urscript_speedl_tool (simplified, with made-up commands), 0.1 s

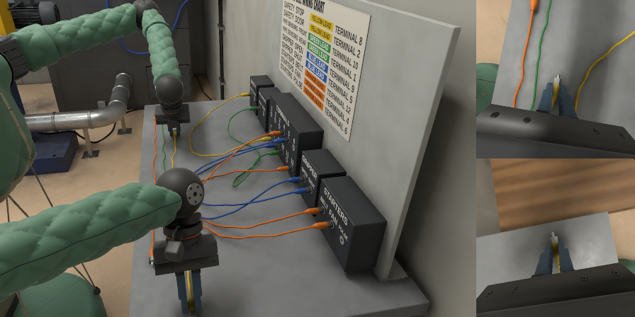R -85 571 447, 9 91 -41, -98 0 -22, 13. L -221 578 1165, -6 90 42, 99 0 14, 13. Base. Camera 600, 0 51 86, 100 0 0

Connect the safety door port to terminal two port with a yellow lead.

right: speedl(in_tool([0.044, -0.064, -0.208, 0.20, 0.04, -0.47]), a=5)
right: rq_move(255)
left: speedl(in_tool([0.030, 0.034, -0.112, -0.21, 0.00, 0.45]), a=5)
left: rq_move(255)
set_base([0.000, 0.000, 0.00])
